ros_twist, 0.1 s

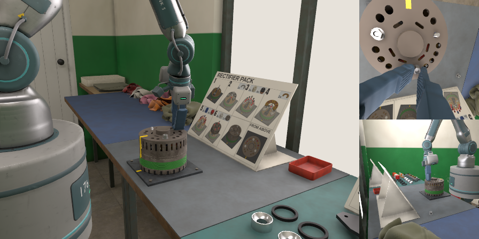R 415 243 133, -2 26 -97, -10 96 26, 12. Camera 328 -632 399, 10 96 -27, 99 -11 0

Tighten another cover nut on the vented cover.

twist: {linear: {x: 0.005, y: -0.006, z: 0.000}, angular: {x: 0.00, y: -0.01, z: -0.66}}
gripper: {position: 0.009}
